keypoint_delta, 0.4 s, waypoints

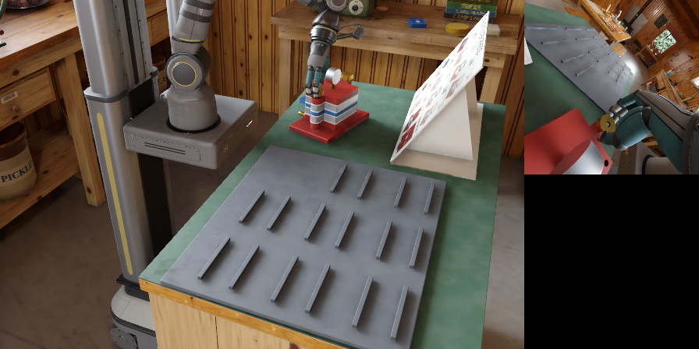R 134 533 1194, 0 100 0, -45 0 -89, 23, tips 11 21 104, 17 57 105, 4 56 105. Base. Camera 657, 0 55 84, 100 1 0

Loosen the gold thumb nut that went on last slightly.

R500499500495501485503501514t509528489i499479492m500491496 B500500500
